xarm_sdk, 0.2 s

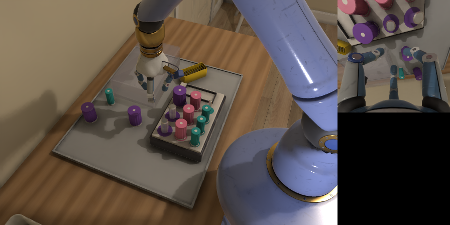R 506 -70 144, 0 0 -100, 58 81 0, 49, tips 0 -33 146, 28 16 146, -28 16 146. Base. Camera 144 424 780, 34 -54 -77, -85 -52 -1
arm.set_servo_cartesian([505.9, -70.3, 144.4, -180.0, -0.2, 144.5])
arm.set_gripper_position(293)
arm.move_thumb(0.0, -32.6, 146.4)
arm.move_index(28.0, 16.4, 146.1)
arm.move_middle(-28.1, 16.4, 146.0)
base.move(0.0, 0.0, 0.0)

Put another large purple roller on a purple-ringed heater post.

arm.set_servo_cartesian([538.6, -37.1, 128.2, -180.3, -0.1, 144.6])
arm.set_gripper_position(301)
arm.move_thumb(0.0, -33.1, 147.0)
arm.move_index(28.6, 17.2, 147.1)
arm.move_middle(-28.6, 16.5, 146.1)
base.move(0.1, 0.0, 0.0)
